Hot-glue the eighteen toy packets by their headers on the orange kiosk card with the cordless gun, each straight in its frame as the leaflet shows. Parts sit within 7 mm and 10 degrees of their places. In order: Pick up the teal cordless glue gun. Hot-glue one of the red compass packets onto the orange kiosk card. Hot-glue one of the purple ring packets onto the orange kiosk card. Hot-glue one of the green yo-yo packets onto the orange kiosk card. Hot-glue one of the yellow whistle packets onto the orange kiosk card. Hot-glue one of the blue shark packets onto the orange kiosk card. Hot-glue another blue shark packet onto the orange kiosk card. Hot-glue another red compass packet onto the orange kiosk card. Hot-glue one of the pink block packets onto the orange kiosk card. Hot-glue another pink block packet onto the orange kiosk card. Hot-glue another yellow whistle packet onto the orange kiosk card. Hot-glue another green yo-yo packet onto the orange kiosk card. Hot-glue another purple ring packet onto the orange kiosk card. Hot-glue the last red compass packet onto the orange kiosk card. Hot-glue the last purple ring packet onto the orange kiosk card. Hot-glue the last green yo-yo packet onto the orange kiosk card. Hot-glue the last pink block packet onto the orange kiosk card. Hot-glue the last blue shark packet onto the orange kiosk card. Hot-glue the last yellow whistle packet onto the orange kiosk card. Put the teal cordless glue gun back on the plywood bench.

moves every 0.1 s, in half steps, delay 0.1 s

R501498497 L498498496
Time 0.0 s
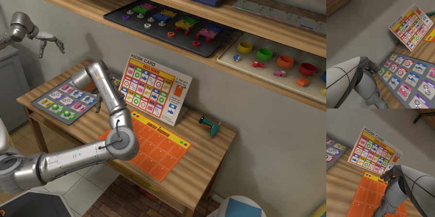C542 R452709479500600499576500565104t509490633i525612635m507613635r489613631e480673391 L360700568500600500423500436104t509510633i525388635m507387635r489387631e269702546

hold
Lr499511501
R498498496 Lr499545493
Li501500500r500564468
Lr501555444
Lr502526449
hold
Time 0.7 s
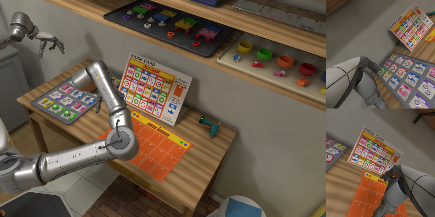C542 R451708478500600499576500565104t509490633i525612635m507613635r489613631e480673391 L360700568500600500423500436104t509510633i526388635m507387635r488452601e269702546

hold
Lr500500497
R498500496
R492504497500500504500
R482508500502500513500e503508501
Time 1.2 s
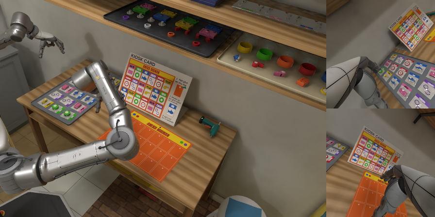C542 R451709478500600499576500565104t509490633i525612635m507613635r489613631e480673391 L360700568500600500423500436104t509510633i526388635m507387635r489457571e269702546

R471514501502500521500e504508498 L501498497
R460518500504500530500e504508494
R445518501505500540500e504516496
R432516503505504549500e507522496
R423512503504508561500e507526496
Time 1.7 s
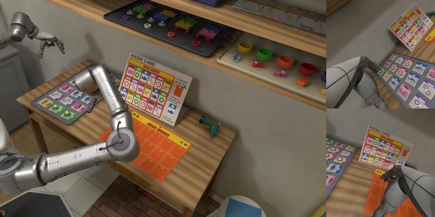C542 R440713480476597502574517565104t509490633i525612635m507613635r489613631e481675390 L360700568500600500423500436104t509510633i526388635m507387635r489457571e269702546

R414502503502512571500e509528491
R411488507502516580500e508528489
R411470511499524588500e508528489
R421452517495532597500e508534489
R437434527491540606500e509538487
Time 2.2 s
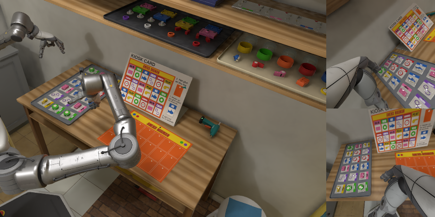C542 R416709483422562512557561555104t509490633i525612635m506613635r489613631e482680389 L360700568500600500423500436104t509510633i526388635m507387635r489457571e269702546

R463420541484548611500e509538487
R496410554478554616500e510542484
R534410568472562622500e508544485
R578420579466570627500e508546480
R618434584458576633500e507546479
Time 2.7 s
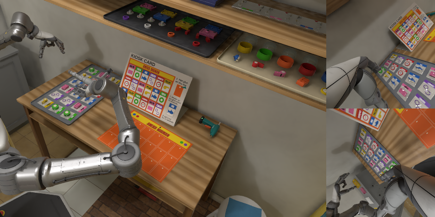C542 R413684499416479551492596527104t509490633i525612635m506613635r489613631e484688385 L360700568500600500423500436104t509510633i526388635m507387635r489457571e269702546

R644454577450580641500e506546477
R650474557446580646500e505546475
R640494528447574643500
R630510504453568642500
R623530487458566640500
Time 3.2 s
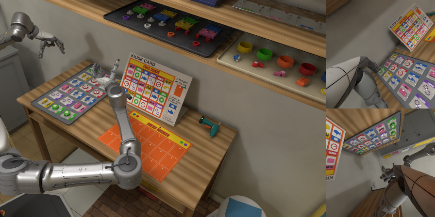C542 R452676515514467593413540528104t509490633i525612635m506613635r489613631e485696379 L360700568500600500423500436104t509510633i526388635m507387635r489457571e269702546

R622552472462566638500e503528471
R618568458466568632500e502522468 Le501498502
R608580443470570623500e501520470
R591590432472570613500e500518469
R570590422474568605500
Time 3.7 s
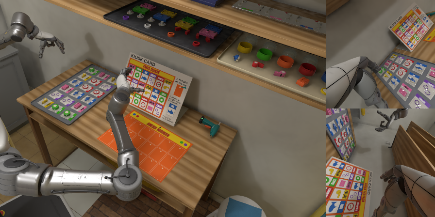C542 R483696505560545566446461575104t509490633i525612635m506613635r489613631e486702371 L360700568500600500423500436104t509510633i526388635m507387635r489457571e269702546

R550592417473568594500
R535586413474566582500
R521580413476562573500e499506480
R511572416475558562500e498512483
R502560420477552552500
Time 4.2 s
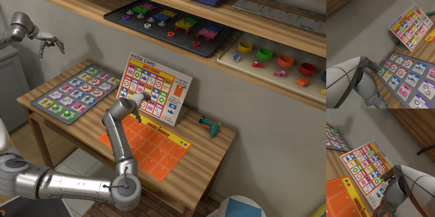C542 R492721483531592525526467591104t509490633i525612635m506613635r489613631e485704363 L360700568500600500423500436104t509510633i526388635m507387635r489457571e269702546

R497548428479546542500
R494542436480538532500
R494530447483532524500e500504496
R494522458487524518500e500504500
R496514470489516514500e500504500
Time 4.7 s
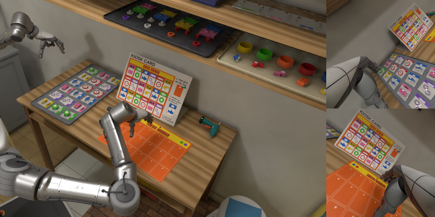C542 R490732466505600504563494578104t509490633i525612635m506613635r489613631e485705358 L360700568500600500423500436104t509510633i526388635m507387635r489457571e269702546

R498504483495510507500
hold
R498498496
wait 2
R499498498
hold
R498498496
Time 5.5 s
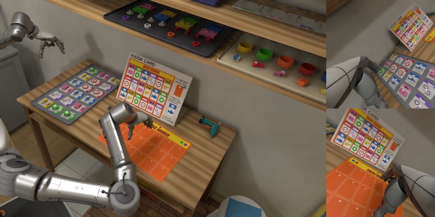C542 R489734463501600500567500574104t509490633i525612635m506613635r489613631e485705358 L360700568500600500423500436104t509510633i526388635m507387635r489457571e269702546

hold
hold
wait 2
Re500500504 Le502502504
Re499494503 L498500496e501500502
Re498490501 Le498494501
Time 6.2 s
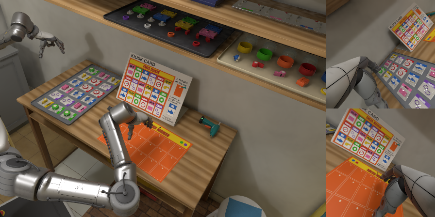C542 R489733463501600500567500574104t509490633i525612635m506613635r489613631e485705358 L360700568500600500423500436104t509510633i526388635m507387635r489457571e269702546

Re499488498 Le496494497
Re499488498 Le498492496
Re497486499 L499498498e496490497
Re497484499 Le496488496
Re497486499 Le498492496
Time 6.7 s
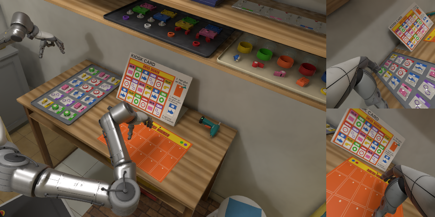C542 R489733463501600500567500574104t509490633i525612635m506613635r489613631e484702357 L360700568500600500423500436104t509510633i526388635m507387635r489457571e267700545

Re498490501 Le499492498
R501498497e498494501 L499496498e500494500
hold
hold
hold
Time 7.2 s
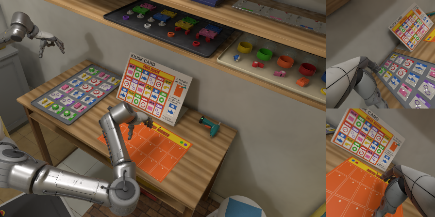C542 R489733463501600500567500574104t509490633i525612635m506613635r489613631e484699356 L360700568500600500423500436104t509510633i526388635m507387635r489457571e267699544

hold
hold
L500498496 B500499500
B503495502
B509487505
B516478509
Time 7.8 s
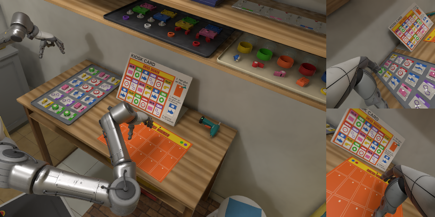C542 R490733463501600500567499574104t509490633i525612635m506613635r489613631e485699356 L360700568501600500424500435104t509510633i526388635m507387635r489457571e267699544

B522469513
B527461516
B531454519
R498498496 B535449521
B538445523
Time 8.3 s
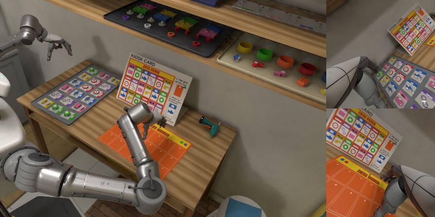C542 R508733466501600500563500578104t509490633i525612635m506613635r489613631e506699358 L373700563500600500427500431104t509510633i526388635m507387635r489457571e280698535

L499498498 B541442524
B541441525
B541441524
B539444523
B537447522
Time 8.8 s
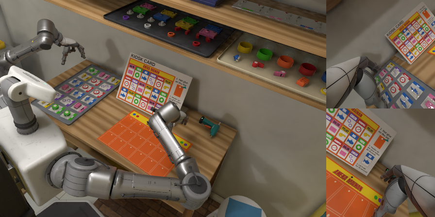C542 R537734471501600500556500583104t509490633i525612635m506613635r489613631e544699364 L395700557500600500433500425104t509510633i526388635m507387635r489457571e303699521

B534452520
B529458517
B524465515
B519473512
B513482507
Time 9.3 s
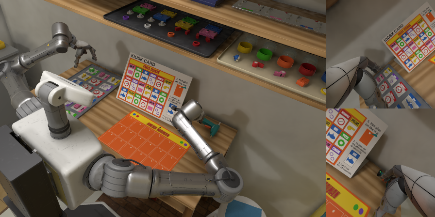C542 R559734478500600500551500586104t509490633i525612635m506613635r489613631e573699372 L411699554500600500438500421104t509510633i526388635m507387635r489457571e323699512

B506491503
hold
hold
hold
hold
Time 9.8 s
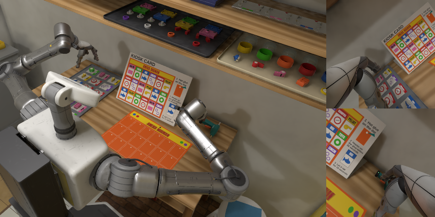C542 R561733478501600500550499587104t509490633i525612635m506613635r489613631e579699373 L412700554500600500439500421104t509510633i526388635m507387635r489457571e327699510

hold
hold
hold
hold
hold
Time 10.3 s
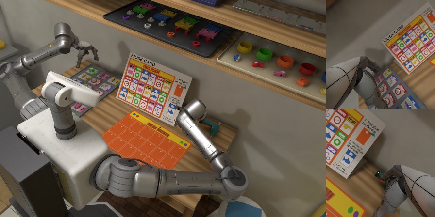C542 R561733479501600500550500587104t509490633i525612635m506613635r489613631e579699373 L413700554500600500439500421104t509510633i526388635m507387635r489457571e327699510

R512502514t500501500i500499500m500499500r500499500
R523504533t501504501i500496501m500495500r500495500
R536506554t501507501i500493501m500492500r500492500
R545506567t502510500i500490500m500490500r500490500
R550510578t502511500i500489500m500489500r500490500
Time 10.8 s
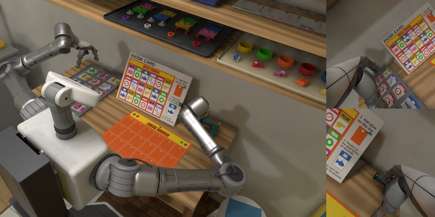C542 R567735487500600500550500587095t510495634i525606636m506607635r489607631e579700378 L413700554500600500439500421104t509510633i526388635m507387635r489457571e327699510

R554514580t502510500i500491499m500489500r500489500
R557518581t501509500i500491500m500489500r500489500
R556522579t501505500i500496500m500495500r500495500
R548532572t501504500i500495500m500495500r500496500e477508565
R539542559i500498500m500499500r500498500
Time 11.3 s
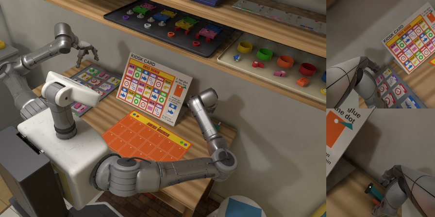C542 R581739508500600499550501587068t512509634i525593636m506592635r489593631e575702396 L413700554500600500439500421104t509510633i526388635m507387635r489457571e327699510

R524542535t501515499i500491499m500495499
R511540512t500502500i500499500m500499500
R504524498t500509500i500494500m500497500
R501508497502500499500t499494500i500503500m500501500
Ri500502500m500501500
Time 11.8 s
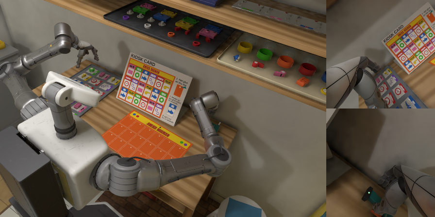C542 R585748514500600500550500587054t513517634i525587635m506589635r489591631e571706403 L413700554500600500439500421104t509510633i526388635m507387635r489457571e327699510

hold
R501502497
R497518499500498500500
R494536501
R494548501500498500500
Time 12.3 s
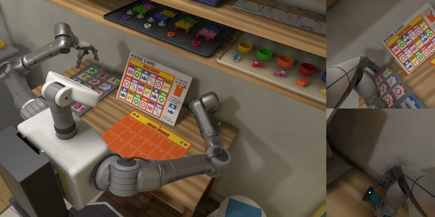C542 R585751515500600500549500587062t512512634i525590635m506590635r489591631e571707403 L413700554500600500439500421104t509510633i526388635m507387635r489457571e327699510

R497548499
R501538497
R501526497
R499512498
hold
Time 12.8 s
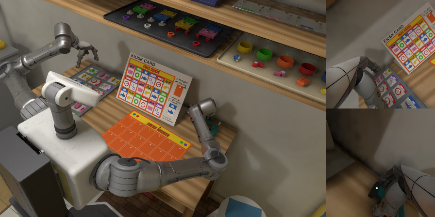C542 R584761515500600500549500587062t512512634i525590635m506590635r489591631e569713403 L413700554500600500439500421104t509510633i526388635m507387635r489457571e327699510

R499498498
hold
Rt500502500i500498500m500499500r500498500
Rt501506500i500495500m500495500r500495500
Rt501509500i500491500m500492500r500492500
Rt502511500i500490500m500489500r500490500
Rt502510500i500489500m500489500r500489500
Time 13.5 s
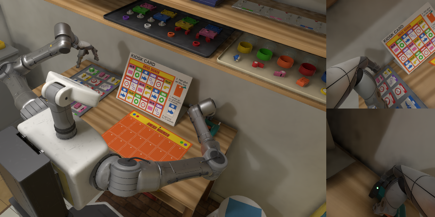C542 R584761515500600500549500587052t513517634i525585635m506586635r489586631e569713403 L413700554500600500439500421104t509510633i526388635m507387635r489457571e327699510

Rt501509500i500489500m500489500r500489500
Rt501508500i500501500m500489500r500489500
Rt500501501i500504500m500495500r500495500
Rt499496500m500496500r500495500
Rt500507498i499490499m500499499r500497500
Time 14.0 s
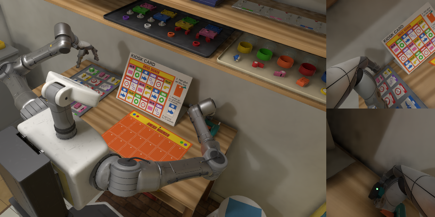C542 R584761515500600500549500587030t515528634i525578636m506569635r489570631e569713403 L413700554500600500439500421104t509510633i526388635m507387635r489457571e327699510

Rt502520494i499482497m500496498r500498500
Rt503529491i498479495m500494497
Rt502527491r500499500
Rt502526491i498481494m500494498r500498500
Rt502526491
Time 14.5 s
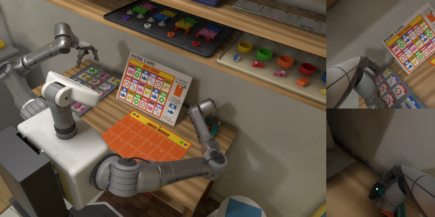C542 R584761515501600500549500587025t515530633i525574636m507568634r489567631e569713403 L413700554500600500439500421104t509510633i526388635m507387635r489457571e327699510

Rt502526491r500498500
Rt501518495i499485496m500496499
R501494497t501517495
R500490496t501518495r500497499
R499486494500498500500t501518495
R498482492500494500500t501518495
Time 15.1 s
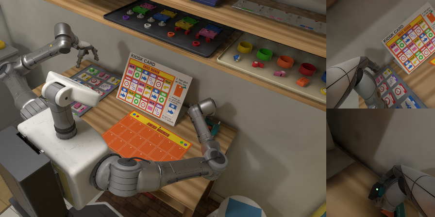C542 R584760515500600500548500587026t515529634i526574636m507568635r489566632e569713403 L413700554500600500439500421104t509510633i526388635m507387635r489457571e327699510

R498482487500480500500t501519494
R498484483500468500500t502520494
R498488479500460500500t502523493i497484496m499495498
R495492476500458500500t502526492i497482495m499494498
R495494476500458500500t503527491r500497499
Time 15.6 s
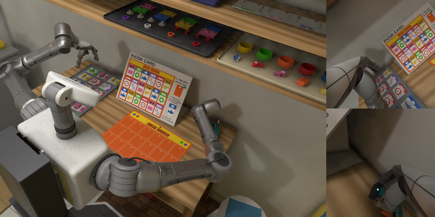C542 R584757511501600500527500596026t515529634i525574636m506567635r489565631e572710399 L413700554500600500439500421104t509510633i526388635m507387635r489457571e327699510

R495496476500458500500t502527491e510480488
R495496478501458502500t502527490i498481494m500494497
R497496477501460502500t502527491
R495498476500460500500t502527491r500498499
R495498476500458500500t502527491
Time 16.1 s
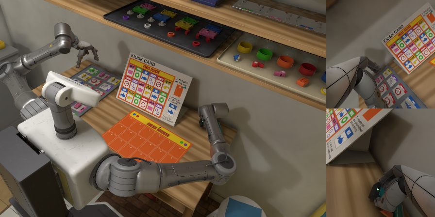C542 R582757506500600501490499600025t515529634i525574636m506567635r489565631e574706394 L413700554500600500439500421104t509510633i526388635m507387635r489457571e327699510

R495498476498458501500t502527491
R495496478498460501500t502527491r500497499
R495496476500460500500t502527491
R495496476500458500500t502527491
R495498476500458500500t502527491
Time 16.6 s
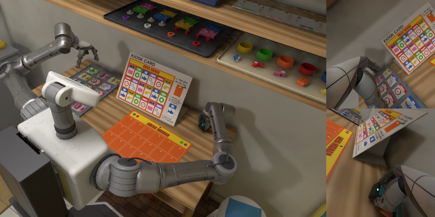C542 R581757501500600501455499589025t515529634i525574636m506567635r489565631e575705394 L413700554500600500439500421104t509510633i526388635m507387635r489457571e327699510

R494498479500458500500t502527491
R495498478497458499500t502527491
R495496476497460499500t502527491
R495496476500460500500t502527491
R493496477500458500500t502527491
